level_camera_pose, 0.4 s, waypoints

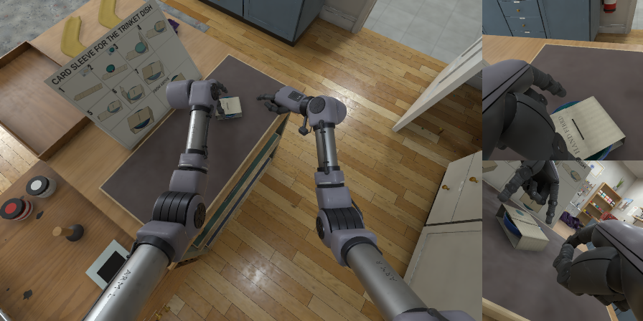R 115 669 462, -32 91 27, -70 -42 57, 0, tips 33 78 95, 26 110 121, 5 40 64, -11 38 59, -27 36 54. L -66 657 481, 43 90 -2, 5 -4 -100, 65, tips 14 8 124, 25 -100 126, 5 -43 69, -11 -40 61, -27 -38 56. Base. Camera 727, 0 93 36, 100 0 0
R529667365468591527430458557000t500500500i500500500m500500500r500500500l500500500 L484664370543590498505496400065t500500500i500500500m500500500r500500500l500500500 B500500500

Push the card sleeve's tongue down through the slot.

R529667365468591526430458558000i500501500r500500501 L470657362543590498505496400066t501501500i500499500m500500504r500500504l500500503
